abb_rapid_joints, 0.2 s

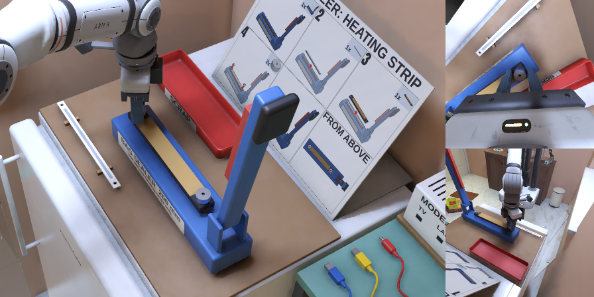R joints -19 32 87 0 61 60, 615 192 100, 0 0 -100, 65 76 0, 33. Torso joints 430. Base. Camera 73 -575 1077, 46 46 -76, 75 -66 6
MoveAbsJ [-19.2,32.2,86.6,-0.1,61.3,59.6], vmax, fine, tool0;
g_MoveTo 33.2;
Set_torso [430.0];
Set_base [0.0,0.0,0.0];

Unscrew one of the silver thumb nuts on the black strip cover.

MoveAbsJ [-19.1,32.2,86.6,0.0,61.4,87.0], vmax, fine, tool0;
Set_base [-0.2,0.0,0.0];
